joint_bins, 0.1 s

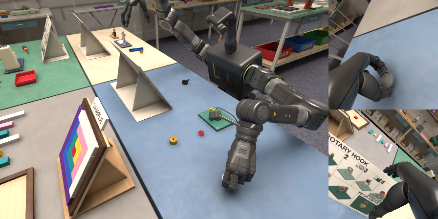R joints 152 19 -71 47 -100 110 -152, 578 -179 358, 0 0 -100, 100 0 0, 96, tips 15 -12 123, 21 106 124, 4 106 125, -13 107 122, -28 104 102. L joints 121 67 -84 81 65 -83 46, 620 514 27, 0 0 -100, -82 -57 0, 41, tips 15 -19 125, 24 -74 125, 6 -75 126, -10 -41 64, -21 -39 58. Torso joints 98. Base. Camera 963 714 568, -40 -69 -60, -86 52 -3

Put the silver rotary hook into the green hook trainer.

128 128 128 128 128 128 128 255 128 128 128 128 128 128 128 128 128 128 128 128 128 128 128 128 128 128 128 128 128 128 100 128 128 128 128 128 128 128 128 128 128 128 128 128 128 128 128 128 128 128
